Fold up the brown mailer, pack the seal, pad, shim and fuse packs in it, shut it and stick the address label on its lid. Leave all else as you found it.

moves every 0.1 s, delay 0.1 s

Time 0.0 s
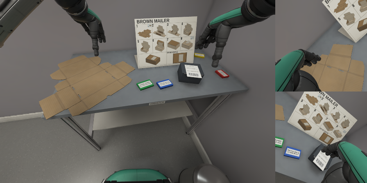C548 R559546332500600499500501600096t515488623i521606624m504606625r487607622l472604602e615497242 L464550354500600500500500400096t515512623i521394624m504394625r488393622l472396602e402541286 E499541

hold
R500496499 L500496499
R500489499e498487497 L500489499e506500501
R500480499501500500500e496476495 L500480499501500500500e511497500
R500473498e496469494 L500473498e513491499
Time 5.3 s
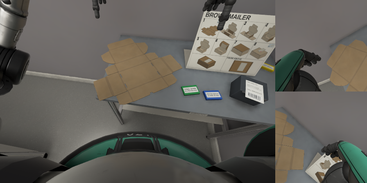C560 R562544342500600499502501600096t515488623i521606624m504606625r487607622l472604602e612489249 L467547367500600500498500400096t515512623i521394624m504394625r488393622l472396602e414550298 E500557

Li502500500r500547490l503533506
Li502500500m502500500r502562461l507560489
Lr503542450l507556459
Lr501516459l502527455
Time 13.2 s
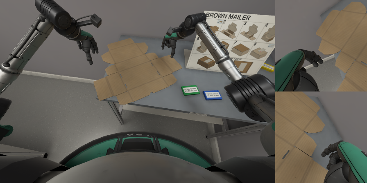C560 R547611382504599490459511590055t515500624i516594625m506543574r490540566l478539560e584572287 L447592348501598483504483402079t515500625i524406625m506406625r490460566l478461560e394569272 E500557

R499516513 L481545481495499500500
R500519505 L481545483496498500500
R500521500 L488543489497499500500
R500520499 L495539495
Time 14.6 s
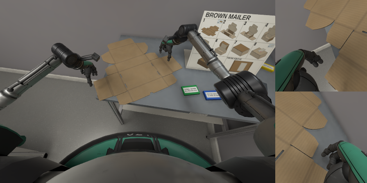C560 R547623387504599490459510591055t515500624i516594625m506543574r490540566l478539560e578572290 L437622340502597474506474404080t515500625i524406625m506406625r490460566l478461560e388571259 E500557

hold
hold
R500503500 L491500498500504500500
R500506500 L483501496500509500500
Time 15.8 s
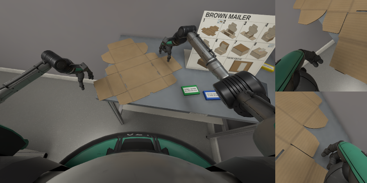C560 R547625387504599490459510591055t515500624i516594625m506543574r490540566l478539560e577572290 L427628337496597475484474405080t515500625i524406625m506406625r490460566l478461560e382566253 E500557

hold
hold
R500501500
R500502500
R500503499
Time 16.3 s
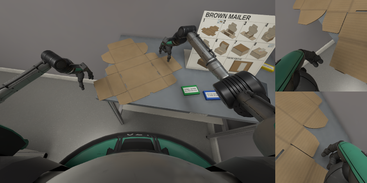C560 R547625388504599490459510591055t515500624i516594625m506543574r490540566l478539560e577572290 L427628337496597474483474405080t515500625i524406625m506406625r490460566l478461560e382566253 E500557

R500503499
R500503500
R500503500
R500502500
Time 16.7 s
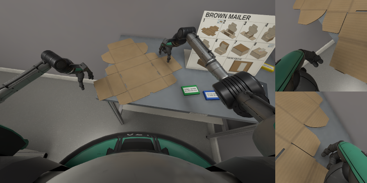C560 R547626387504599490459511591055t515500624i516594625m506543574r490540566l478539560e577573290 L427628337496597474483474405080t515500625i524406625m506406625r490460566l478461560e382566253 E500557

R500502500
hold
hold
R500500500
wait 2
R500501500
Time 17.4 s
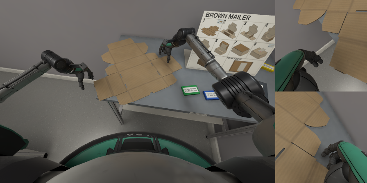C560 R547627387504599490459510591055t515500624i516594625m506543574r490540566l478539560e576573290 L427628337496597474483474405080t515500625i524406625m506406625r490460566l478461560e382566253 E500557

R500502500
R500503499
R500503499
R500503500
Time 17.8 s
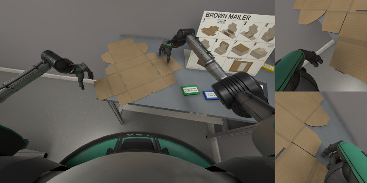C560 R547628387504599491459510591055t515500624i515594625m506543574r490540566l478539560e576573290 L427628337496597474483474405080t515500625i524406625m506406625r490460566l478461560e382566253 E500557

R500503500
Ri499500500
hold
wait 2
R500503494i500501500
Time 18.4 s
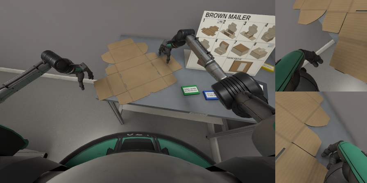C560 R546628388504600491459510591054t515500624i515593626m506543574r490540566l478539560e576573290 L427628337496597475483474405080t515500625i524406625m506406625r490460566l478461560e382566253 E500557

R497503485
R496502479499501499500
R496502478498503499500
R496502477498504499500
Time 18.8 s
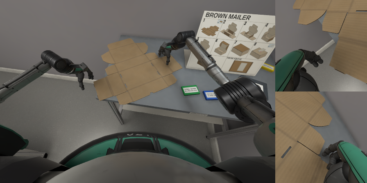C560 R545628383504600492459509591056t515500624i514596625m506543574r490540566l478539560e580576286 L427628337496597474483474405080t515500625i524406625m506406625r490460566l478461560e382566253 E500557

R494502474498505500500i501497500 L500500500
R493502469499507500500i501496500
R492502465499508500500i501496501
R491502462498509500500i501496501
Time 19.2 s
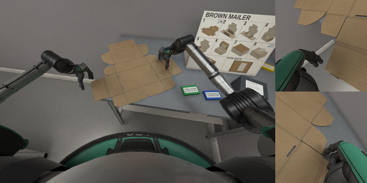C560 R543628373504600491466510594055t515500624i514596625m506543574r490540566l478539560e585581278 L427628337496597474483474405080t515500625i524406625m506406625r490460566l478461560e382566253 E500557

R491502461498509499500i501496501
R491502459498510499500
R491502458498511500500i501496501
R492502457498511500500
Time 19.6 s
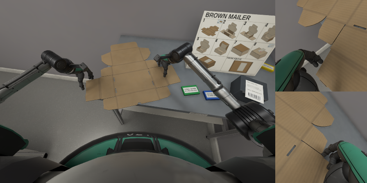C560 R539628360503600491477510597055t515500624i515595625m506543574r490540566l478539560e590586268 L427628337496597474483474405080t515500625i524406625m506406625r490460566l478461560e382566253 E500557

R492503457498511500500i501495501
R493503457498512500500
R496502458498512500500
R498502459498511499500
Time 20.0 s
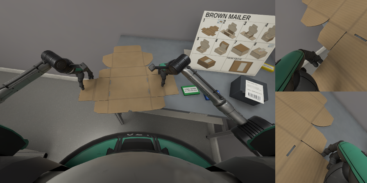C560 R535628341500600491495509599055t515500624i515595625m506543574r490540566l478539560e593590258 L427628337496597474483474405080t515500625i524406625m506406625r490460566l478461560e382566253 E500557

R499502461498511499500
R500502466498510500500
R500502472498508500500
R500502478498506500500
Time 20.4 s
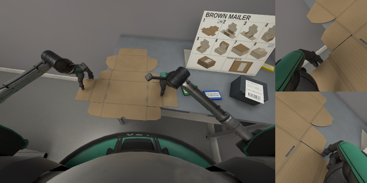C560 R534628326499600491511509599054t515500624i516594626m506543574r490540566l478539560e595592248 L427628337496597474483474405080t515500625i524406625m506406625r490460566l478461560e382566253 E500557

R500502482498505500500
R500502487
Ri499497500
hold
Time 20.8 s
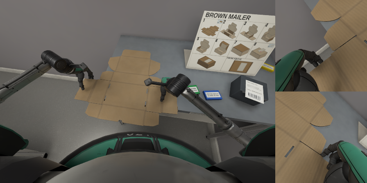C560 R534628318498600491517510598054t515500624i516594626m506543574r490540566l478539560e595593243 L427628337496597474483474405080t515500625i524406625m506406625r490460566l478461560e382566253 E500557

hold
hold
R502495500 L501490502
R503486501 L501479504
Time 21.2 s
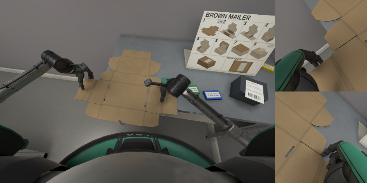C560 R534628318498599490517510598054t515500624i515593625m506543574r490540566l478539560e595593243 L427628337496597474483474405080t515500625i524406625m506406625r490460566l478461560e382566253 E500557

R502475502i499500500 L501468504
R501470501i500503500 L500465501
R500479500 L500474500
R500491500
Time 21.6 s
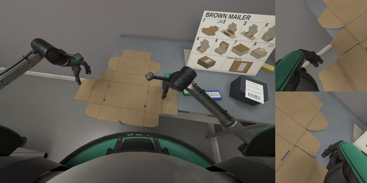C560 R535618318498599490518511598054t515500624i515593626m506543574r490540566l478539560e595592246 L427615338495597475483474405080t515500625i524406625m506406625r490460566l478461560e381563255 E500557

hold
hold
hold
hold
B499502499
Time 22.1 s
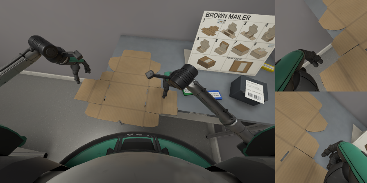C560 R535617319498599489518511598054t515500624i515594626m506543574r490540566l478539560e594592247 L428614338496597474483474405080t515500625i524406625m506406625r490460566l478461560e381563255 E500557

B494506496
B486513492
B479520488
B474526484
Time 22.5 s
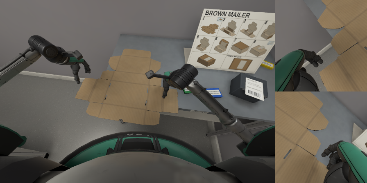C561 R535618318498599489517512598054t515500624i515594626m506543574r490540566l478539560e594592247 L427614338495596474483474405080t515500625i524406625m506406625r490460566l478461560e381563254 E500557

R497498497 B470530481
B466533480
B465534479
B466533479
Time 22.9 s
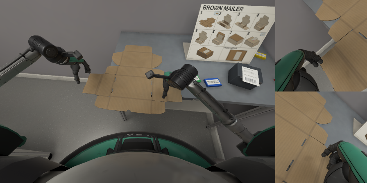C560 R535617318498599489517511598054t515500624i515594626m506543574r490540566l478539560e596592250 L428614338496597474483474405080t515500625i524406625m506406625r490460566l478461560e382563256 E500557

B469531480
B472527483
B478522486
B484515490
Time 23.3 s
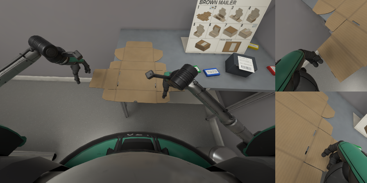C560 R535617319498599489518511598054t515500624i515594626m506543574r490540566l478539560e596592250 L428614339496597475483474405080t515500625i524406625m506406625r490460566l478461560e383563256 E500557

B491508495
hold
hold
hold
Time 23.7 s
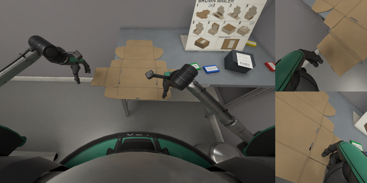C560 R535617319498599489518511598054t515500624i515594626m506543574r490540566l478539560e595592248 L428614339496597475483474405080t515500625i524406625m506406625r490460566l478461560e381563255 E500557

hold
hold
hold
hold
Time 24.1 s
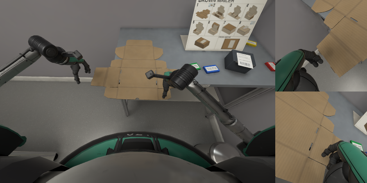C560 R535617319498599489518511598054t515500624i515594626m506543574r490540566l478539560e595592247 L428614338496597475483474405080t515500625i524406625m506406625r490460566l478461560e381563255 E500557

hold
hold
hold
R496499497504495502500t500504500i500498500 L510500502502507500500t500504500i500496500m500496500
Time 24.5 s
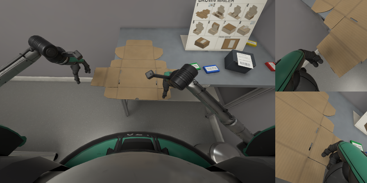C560 R535617318498599489518511598054t515500624i515594626m506543574r490540566l478539560e594592247 L428614338496597474483474405080t515500625i524406625m506406625r490460566l478461560e381563255 E500557

R492500495508490503500t500507496i500492493 L521501505505515500500t500509499i500493500m500490500
R491500493510487504500t500511489i500489488 L528501506506519501500t500511498i500493500m500488500
R490500493510487504500t500512483i501489483 L528501506506519501500i500494499
R490499494510487504500t501510487i502490489 L527501506506518500500i500496499
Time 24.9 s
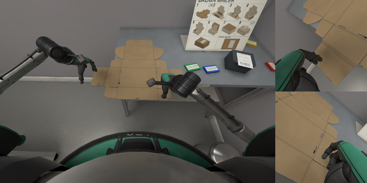C560 R532617317495600499503501600038t516510617i515582616m506543574r490540566l478539560e598590243 L436614341490598482464480409096t515510623i524397625m506395625r490460566l478461560e383565257 E500557

R490499494510488505500t500504496i500500499 L526502506506518500500t500501500
R490500494509488505500t500505499i501495499m500500499r500500499l501500499 L525501506506518500500
R490500493509487504500t500503498i500500498m500500501r500499500l501500500 L526501506506518500500
R491500494510487504500t500502497i500498497m500500501 L526501506507518500500
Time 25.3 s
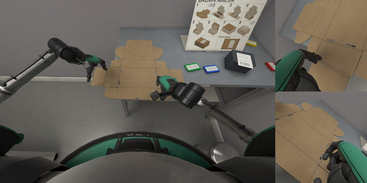C560 R527617315488599511486487598026t516519608i516575609m506544574r490540566l479539559e605586236 L447615343487599493442487420096t515513623i524394624m506394625r490460566l478461560e387569261 E500557

R491501494510487505500t500501499i500498499 L526502506507519501500
R491500494510487505500t500505499i501492498m500500498r500501499l500500499 L526501506506519501500
R491500494510488505500t501500500i500498500m500500499r500501500l499500500 L526501506506518500500
R490500494510488504500t501504499i501496499m500500499r500500499l500500499 L526501506506518500500
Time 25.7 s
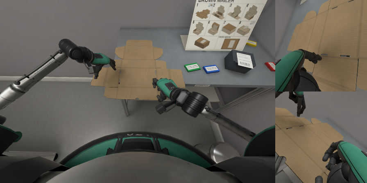C560 R523617313479595522469472591020t516522606i517570607m506544574r490540566l479539559e610580232 L457616346486599506422493438096t515512623i524394624m506394625r490460566l478461560e391572265 E500557

R490501494509487504500t500498500i499503501m500500501r500500501l500500501 L525502506506518500500
R491501494509487505500i500502501 L525502506506518500500
R491501494510487505500t500498501 L525502506506518500500
R491502494510488504500 L525501506506518500500
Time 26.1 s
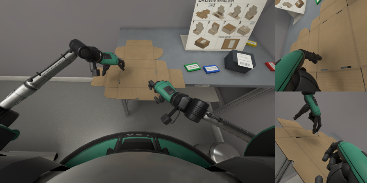C560 R519617311469590530456458579022t516521606i517572608m506543574r490540566l479539560e614576229 L468616349489598518409497459096t515512623i524394624m506394625r490460566l478461560e396574269 E500557

R491503495510488504500 L525501506506519500500
R493505496509487505500 L525501506506519501500
R494507496509487505500 L525502506506518501500
R496509497509488504500 L525502506506518500500
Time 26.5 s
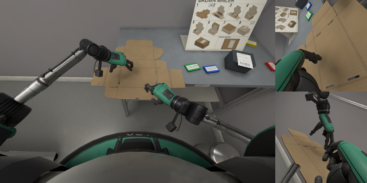C560 R515619309458583536446445563022t517521607i517573608m506543574r490540567l479539560e615574228 L479617352494596529401498485096t515512623i524394624m506394625r490460566l478461560e401576274 E500557

R497511497509488504500 L525503506506517500500
R498511498509489504500 L523507506504511500500
R500512499507490503500 L520512506502505500500
R500512500504494502500 L512519503
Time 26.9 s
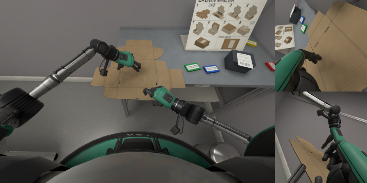C560 R513623308447576538440435546022t517521607i517573608m506543574r490540567l479539560e614575228 L489619355500593536400499505096t515512623i524394624m506394625r490460566l478461560e408577279 E500557

R500511501 L505522502
R499506500 L501516499
hold
hold
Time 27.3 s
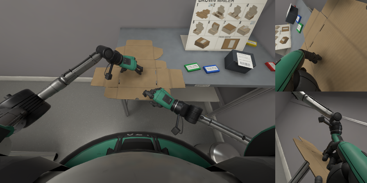C560 R513627308445574538439433542022t517521607i517573608m506543574r490540567l479539560e613577229 L492626355501593536400499505096t515512623i524394624m506394625r490460566l478461560e412580280 E500557

hold
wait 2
L500501500
L500504500
L500507500
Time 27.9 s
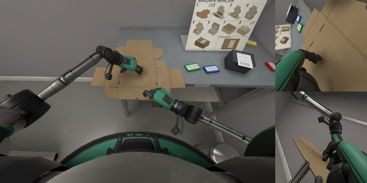C560 R513626308445574538439433543022t517521607i517573608m506543574r490540567l479539560e613577229 L492626355501593536400499505096t515512623i524394624m506394625r490460566l478461560e412580280 E500557

L500507500
L499508500
L500510500
L500511500
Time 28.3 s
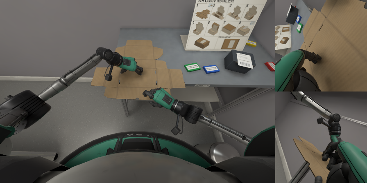C560 R513626308445574538439433543022t517521607i517573608m506543574r490540567l479539560e613577229 L492628356502593536400500505096t515512623i523393624m506394625r490460566l478461560e412580280 E500557

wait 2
Li503502501
hold
L500510501i503503501
L500512501
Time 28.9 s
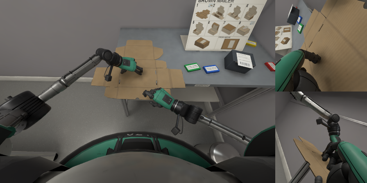C560 R513626308445574538439433543022t517521607i517573608m506543574r490540567l479539560e613577229 L492628356504593536400502505096t515512623i522393624m506394625r490460566l478461560e412581279 E500557

L500513500i503503501
L500514500
Lt501500500i504504502
hold
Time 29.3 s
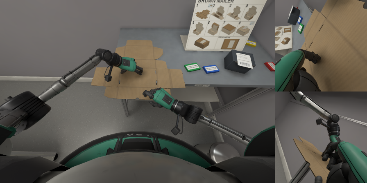C560 R513626308445574538439433542022t517521607i517573608m506543574r490540567l479539560e613577230 L492628356504593537400503505096t514513623i522393624m506394625r490460566l478461560e412581279 E500557

Li505505502
hold
L500514501t502499501
hold
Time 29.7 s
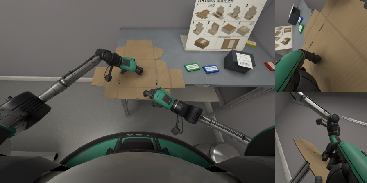C560 R513626308445574538439433542022t517521607i517573608m506543574r490540567l479539560e613577230 L492628356505593537400503505096t514513623i523394624m506394625r490460566l478461560e412581279 E500557

Lt502498501i505505502
R501508503t500501500i500499500 L500515500
R501520506 Li505505502
R502524514
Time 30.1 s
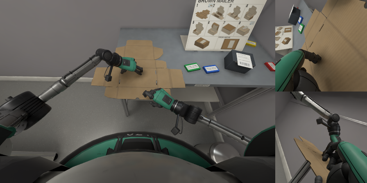C560 R513628309445574538439433542022t517521607i517572608m506543574r490540567l479539560e613577230 L492628356505593537400503505096t515513623i523394624m506394625r490460566l478461560e413581279 E500557

R502515524 Lt502497501
R501500525498501498500 Li506505502
R499486516495503493500
R500480508493507491500
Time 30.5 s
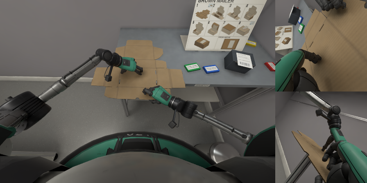C560 R513632316447576537438435544021t517521607i517572608m506543574r490540567l479539560e610581235 L492628356505593537400503505096t515513623i523394624m506394625r490460566l478461560e412581279 E500557

R502482507494511493500 Lt502497501
R502486508495513495500
R501487508495514495500e499501500 Lt502496501i505506502
R502486509495515495500t499503498 Li505507502
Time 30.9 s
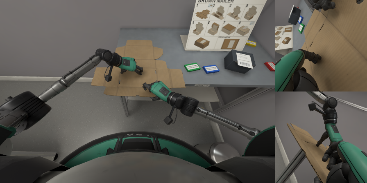C560 R514626319460584538441445559023t518520608i517572608m506543574r490540567l479539560e613577238 L492628356505593537400503505096t515513623i524393624m506394625r490460566l478461560e412581279 E500557

R503486512495516495500t499504498
R503487514495517496500
R503487515494517496500t498504498
R504489515494517497500t498505497 Li505508503
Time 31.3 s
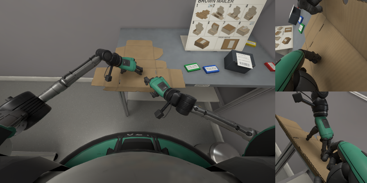C560 R515622322473588540451452573023t517520607i517572608m506543574r490540567l479539560e611580239 L492628356505593537400503505096t515513623i524393624m506394625r490460566l478461560e413581279 E500557

R504491518495518497500 Li505509503
R505493519496519498500
R505493520496519498500t499504498 Lt502496501
R505496520496517498500e476517512 Li506509503
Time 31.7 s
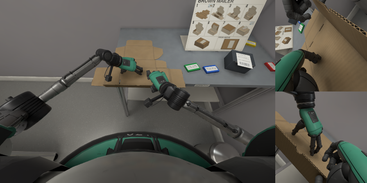C560 R518618329487592538473460588021t517522606i517572608m506543574r490540567l479539560e603587242 L492629357505593537400503505096t515513623i523393624m506394625r490460566l478461560e413581279 E500557

R504499520497514499500e479514513 Li506510503
R504502520498512499500e480512511 Lt502495501
R504503520499511499500t498503500e480511510
R504506523498509499500e483507511
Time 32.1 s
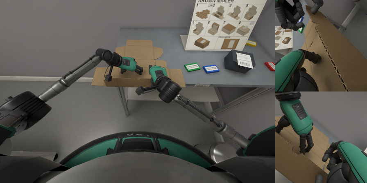C560 R519617336496593537491463593020t517523605i517572608m506543574r490540567l479539560e594594246 L492628357505593537400503504096t515511623i524393624m506394625r490460566l478461560e413581279 E500557

R503511526498505500500t498502500 L500516499i505511503
R503515526498501500500 Lt502498500
R502517522t499501500 Li505512504
R502515516499500500500
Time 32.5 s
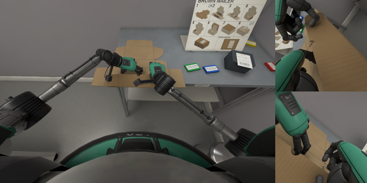C560 R520620345499594535497465594019t516524605i517572608m506543574r490540567l479539560e588596251 L492628357505593537400503505096t515511623i524392623m506394625r490460566l478461560e413581279 E500557

R502512510t500500501 Li505513504
R502509508
Rt501500503 Lt503497501
L499516499
